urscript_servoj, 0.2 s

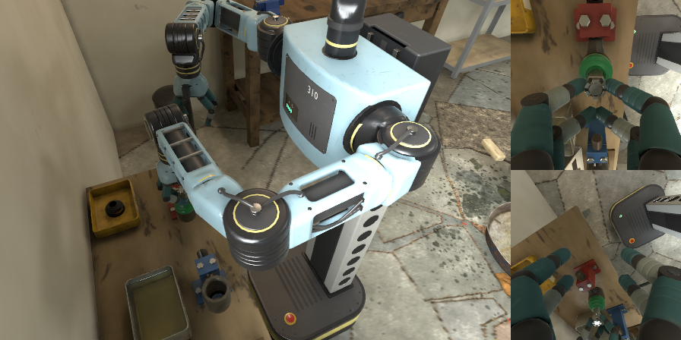R joints 88 78 -76 143 -81 97 95, 309 -239 226, 0 1 -100, -87 50 1, 56, tips 19 -36 131, 19 36 131, -19 37 131, -19 -36 131. L joints 86 11 -90 94 -94 90 -99, 411 -40 155, 0 0 -100, -100 4 0, 18, tips 18 17 130, 19 -17 130, -19 -5 126, -19 6 126. Torso joints 731. Base. Camera 457 494 778, -28 -63 -72, -91 41 0
servoj([1.5308, 1.3641, -1.3254, 2.4890, -1.4090, 1.6987, 1.6540]) # right
rq_move(128) # right
set_thumb([0.019, -0.036, 0.131]) # right
set_index([0.019, 0.036, 0.131]) # right
set_middle([-0.019, 0.037, 0.131]) # right
set_ring([-0.019, -0.036, 0.131]) # right
servoj([1.5045, 0.1890, -1.5705, 1.6428, -1.6417, 1.5633, -1.7235]) # left
rq_move(215) # left
set_thumb([0.018, 0.017, 0.130]) # left
set_index([0.019, -0.017, 0.130]) # left
set_middle([-0.019, -0.005, 0.126]) # left
set_ring([-0.019, 0.006, 0.126]) # left
set_torso([0.731])
set_base([0.000, 0.000, 0.0000])

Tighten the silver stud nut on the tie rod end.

servoj([1.5313, 1.3638, -1.3250, 2.4901, -1.4085, 1.6990, 1.6554]) # right
rq_move(127) # right
set_middle([-0.019, 0.036, 0.131]) # right
servoj([1.5113, 0.1818, -1.5766, 1.6151, -1.6347, 1.5568, -2.1194]) # left
rq_move(249) # left
set_thumb([0.019, -0.001, 0.122]) # left
set_index([0.020, 0.011, 0.115]) # left
set_middle([-0.019, 0.010, 0.118]) # left
set_ring([-0.019, -0.009, 0.118]) # left
set_base([0.000, 0.000, 0.0001])
